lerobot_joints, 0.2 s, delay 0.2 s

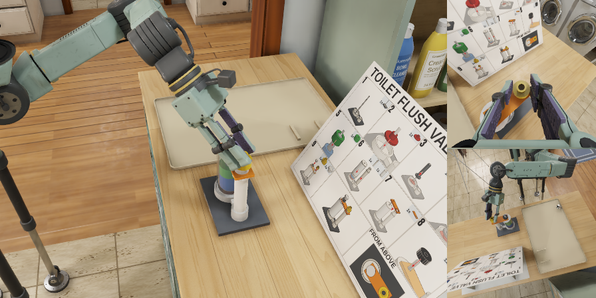R joints -19 108 69 105 99 76 -54, 694 -382 1047, 50 -46 -73, -64 -77 5, 33. Torso joints 578. Base. Camera 513 -931 1565, 19 72 -66, 97 -25 1
{"j1.pos": -18.7, "j2.pos": 108.2, "j3.pos": 68.6, "j4.pos": 104.9, "j5.pos": 98.6, "j6.pos": 76.3, "j7.pos": -53.7, "grip.pos": 27, "t1.pos": 578.2, "forward.pos": 0.0, "left.pos": 0.0, "turn_left.pos": 0.0}

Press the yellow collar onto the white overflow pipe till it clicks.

{"j1.pos": -18.1, "j2.pos": 109.0, "j3.pos": 70.2, "j4.pos": 105.7, "j5.pos": 100.0, "j6.pos": 76.8, "j7.pos": -54.0, "grip.pos": 19, "t1.pos": 578.2, "forward.pos": 0.1, "left.pos": 0.0, "turn_left.pos": 0.0}
